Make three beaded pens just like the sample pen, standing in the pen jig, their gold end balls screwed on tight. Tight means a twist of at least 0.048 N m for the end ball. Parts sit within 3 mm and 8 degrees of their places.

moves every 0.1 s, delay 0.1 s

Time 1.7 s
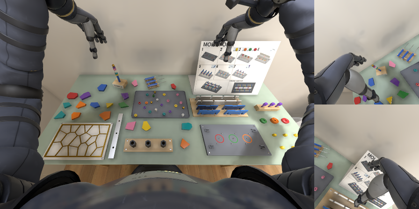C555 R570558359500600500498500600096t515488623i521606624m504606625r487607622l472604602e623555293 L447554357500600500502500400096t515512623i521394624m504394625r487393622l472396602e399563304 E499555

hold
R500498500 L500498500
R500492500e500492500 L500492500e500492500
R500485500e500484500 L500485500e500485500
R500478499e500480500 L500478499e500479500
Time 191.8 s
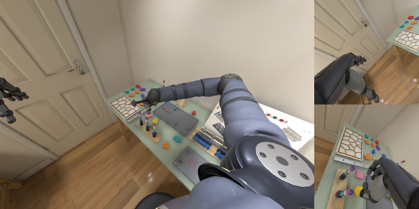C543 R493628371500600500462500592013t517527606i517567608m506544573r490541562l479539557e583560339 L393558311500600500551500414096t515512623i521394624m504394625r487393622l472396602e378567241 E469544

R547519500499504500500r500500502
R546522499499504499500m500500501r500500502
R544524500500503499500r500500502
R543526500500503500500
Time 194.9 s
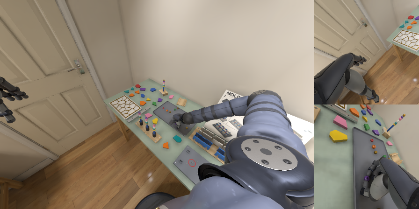C543 R540668371501600500474501596005t518532606i518560608m506543574r490541565l479539559e604567324 L393558311500600500551500414096t515512623i521394624m504394625r487393622l472396602e378567241 E469544

Rt500499499i500499499
Rt500502498i500498498m500500497r500500498l500500498
Rr500500497l501500497
Rt501504499i501496499m500500497r500500497
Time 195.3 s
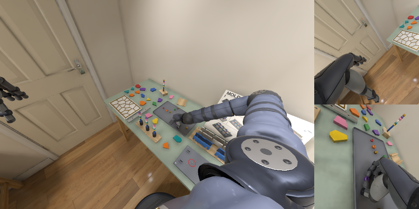C543 R540668371501600500474501596004t518533606i518559607m506544572r490541564l479539557e604567324 L393558311500600500551500414096t515512623i521394624m504394625r487393622l472396602e378567241 E469544

Rm500500497r500500497l501501497
Rt500503499m500500497r500500497
Ri500496498m500500497l500500498
Rm500500497r500501497l500501498
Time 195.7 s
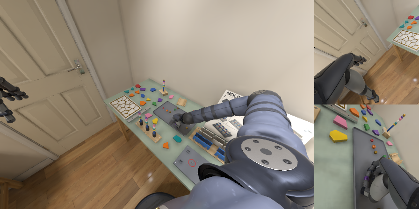C543 R540668371501600500474501596003t518533606i519559608m506544569r490541560l479540555e604567325 L393558311500600500551500414096t515512623i521394624m504394625r487393622l472396602e378567241 E469544

hold
Rm500501498
hold
R500498500
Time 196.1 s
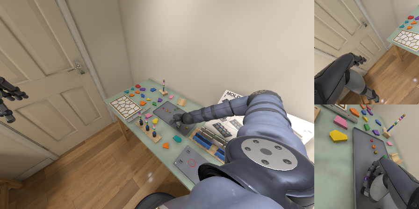C543 R540668371501600500474501596003t518533606i518559608m506544565r490542558l479541553e604567325 L393558311500600500551500414096t515512623i521394624m504394625r487393622l472396602e378567241 E469544

R500489499500501500500
R497478498500503500500
R489467493500506500500
R479462486500510500500
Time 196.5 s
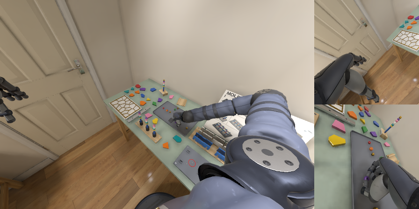C543 R538659370501600500478501598004t518533606i518559608m506545565r490542558l479541553e606565323 L393558311500600500551500414096t515512623i521394624m504394625r487393622l472396602e378567241 E469544

R471461482500512500500
R467463480500513500500
R465465478500513500500e476498520
R464467478500513500500
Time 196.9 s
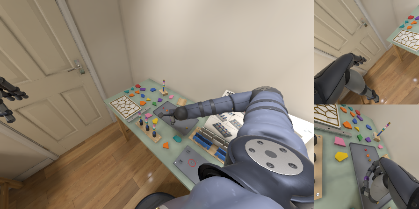C543 R525643362500600500497500600004t518533606i518558608m506545565r490542558l479541553e601564328 L393558311500600500551500414096t515512623i521394624m504394625r487393622l472396602e378567241 E469544

R463467477500512499500
R462468476499512499500
R462470477499513500500
R464473478500512500500
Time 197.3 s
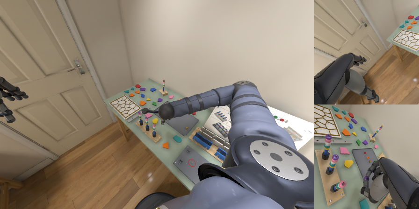C543 R509629352500600500515500599004t518533606i518558608m506545565r490542558l479541553e584565338 L393558311500600500551500414096t515512623i521394624m504394625r487393622l472396602e378567241 E469544

R471482482500509499500e456498517
R479491487499507499500
R489497494
R497500498500501500500
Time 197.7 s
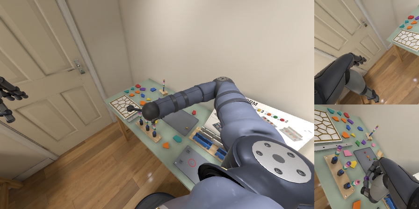C543 R500624346501600499526500597004t518533606i518558608m506545565r490542558l479541553e571564343 L394558311500600500551500414096t515512623i521394624m504394625r487393622l472396602e378566241 E469544

hold
R500500499
R500501499
R500506500
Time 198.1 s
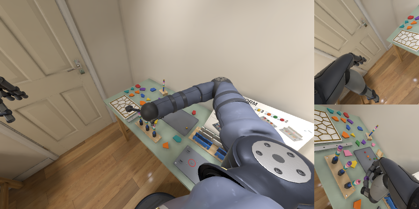C543 R500624346501600500526500597004t518533606i518558608m506545565r490542558l479541553e570565343 L393558311500600500551500414096t515512623i521394624m504394625r487393622l472396602e378566241 E469544

R500512500
R500513500
R501511500
R501509500
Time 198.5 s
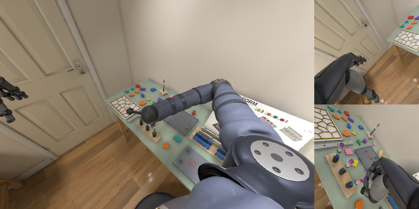C543 R500629346501600499526500597004t518533606i518558608m506545565r490542558l479541553e570567343 L393558311500600500551500414096t515512623i521394624m504394625r487393622l472396602e378566241 E469544

R500509500
R499510500
R500511500
R500507500
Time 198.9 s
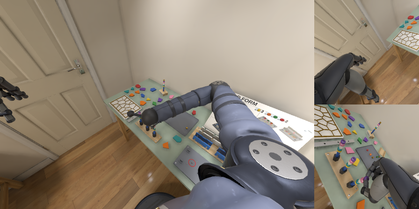C543 R500633346501600500526500597003t518533606i518558608m506545565r490542558l479541553e569569343 L394558311500600500551500414096t515512623i521394624m504394625r487393622l472396602e378566241 E469544

hold
hold
Rt500502499m500500499r500501499l500500499
R500501500t500501500i500499500m500500499r500500499l500500499
R500500500t500499500i500501500m500500501r500499500l500500501
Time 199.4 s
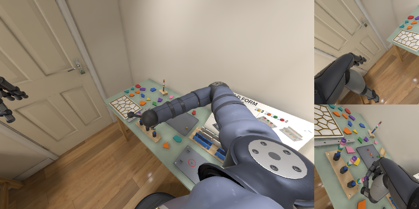C543 R500634346501600500526500597004t518533606i518559608m506545564r490542557l478541552e569570343 L393558311500600500551500414096t515512623i521394624m504394625r487393622l472396602e378566241 E469544

R500498500t500497500i500502500m500500501r500500501l500500501
R501489500500498500500t500496500i500503500
R502480502500495500500t500495501i499504499
R505482508500490500500t500498500i499505500m500499504r500499503l500500502
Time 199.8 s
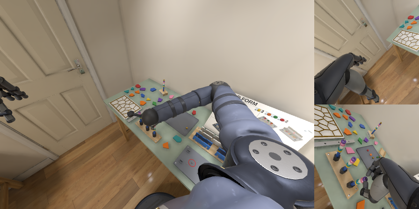C543 R501629347501600500520500598011t518528607i518563608m506544566r490542559l478541553e571568343 L394558311500600500551500414096t515512623i521394624m504394625r487393622l472396602e378566241 E469544

R509490514500484500500m500500506r500499505l500500503e529486493
R513497517500481500500i500502500m500500506l501498505e535487489
R515501516500481501500m500500504r500500504l501498503e538488486
R516503516500481501500m500499503l501499503e536493483
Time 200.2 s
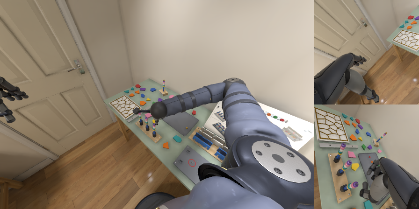C543 R506628354500600500493500600012t518528606i518566608m506544573r490541564l479539558e584562338 L393558311500600500551500414096t515512623i521394624m504394625r487393622l472396602e378567241 E469544

R515504515500481500500e535496482
R516505514500481500500m500500501r500500501l500500501e532496481
R517506513500482501500e529494481
R518507513500482501500
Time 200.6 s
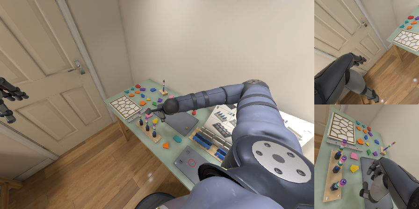C543 R512630359501600500469501595012t518528606i518566608m506543574r490541566l479539559e598560331 L393558311500600500551500414096t515512623i521394624m504394625r487393622l472396602e378567241 E469544

R518507512500481500500
R518508510500481500500
R518508509500481501500
R519508508500481501500
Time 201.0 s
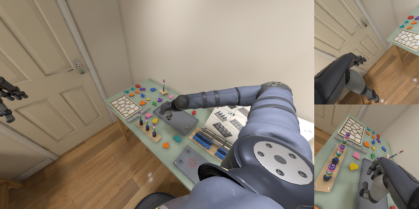C543 R521633364500600499441501581012t518528606i518566608m506543574r490541566l479539559e607559323 L393558311500600500551500414096t515512623i521394624m504394625r487393622l472396602e378566241 E469544

R519509507500481500500
R520509506500481500500
R520509505500481500500
R520509504500481500500
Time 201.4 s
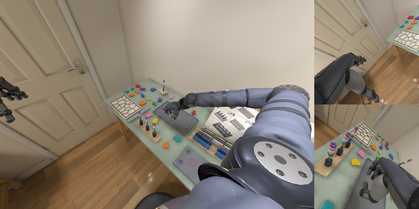C543 R528637366501600499423501564012t518528606i518566608m506543574r490541566l479539559e612558317 L393558311500600500551500414096t515512623i521394624m504394625r487393622l472396602e378566241 E469544

R520509503500481500500
R520510502500481500500
R520510500500481500500
R520510499500481500500
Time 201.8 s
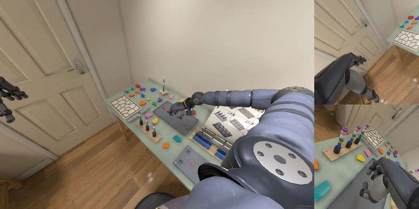C543 R537641367501600499409501540012t518528606i518566608m506543574r490541566l479539559e615558315 L393558311500600500551500414096t515512623i521394624m504394625r487393622l472396602e378566241 E469544

R519510499500481500500
R519510497500480500500
R518510496500480501500
R518511496500481501500
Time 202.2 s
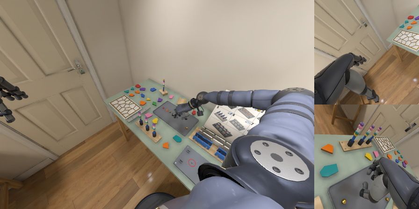C543 R545646366500600500401500513012t518528606i518566608m506543574r490541566l479539559e615558315 L393558311500600500551500414096t515512623i521394624m504394625r487393622l472396602e378566241 E469544

R518512495500481500500
R518512494500480500500
R517513494500481500500
R516514494500481500500
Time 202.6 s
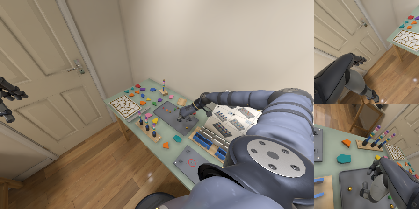C543 R553651364500600500401500485012t518528606i518566608m506543574r490541566l479539559e613560317 L393558311500600500551500414096t515512623i521394624m504394625r487393622l472396602e378566241 E469544

R514515494500481499500
R510516495500482499500e489504512
R507515497500485500500
R503509499500491500500
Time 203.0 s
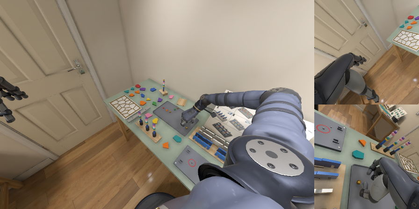C543 R558658362500600500409500458012t518528606i518566608m506543574r490541566l479539559e609562321 L393558311500600500551500414096t515512623i521394624m504394625r487393622l472396602e378566241 E469544

hold
hold
hold
hold
